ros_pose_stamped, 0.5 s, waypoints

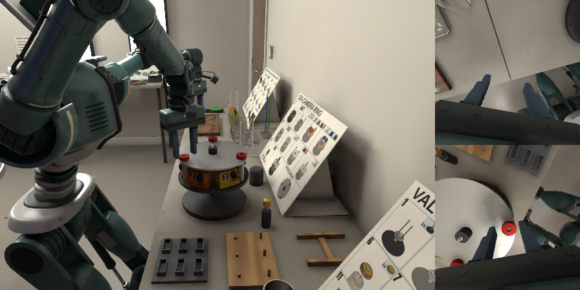R 341 -40 194, 0 0 -100, -83 -56 0, 42. L 349 330 197, 0 0 -100, -51 -86 0, 62. Base. Camera 424 -774 505, 1 93 -37, 100 -2 -2
right_pose: {position: {x: 0.3409, y: -0.0400, z: 0.1938}, orientation: {x: -0.882, y: 0.472, z: 0.001, w: 0.001}}
right_gripper: {position: 0.0422}
left_pose: {position: {x: 0.3490, y: 0.3298, z: 0.1974}, orientation: {x: 0.965, y: -0.263, z: 0.001, w: 0.002}}
left_gripper: {position: 0.0622}
base: {forward: 0.0000, left: 0.0000, turn_left: 0.000}

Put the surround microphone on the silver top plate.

right_pose: {position: {x: 0.4185, y: -0.0695, z: 0.2101}, orientation: {x: -0.994, y: 0.113, z: 0.002, w: 0.002}}
right_gripper: {position: 0.0425}
left_pose: {position: {x: 0.3491, y: 0.3293, z: 0.1972}, orientation: {x: 0.965, y: -0.263, z: 0.001, w: 0.001}}
base: {forward: 0.0002, left: 0.0000, turn_left: 0.000}
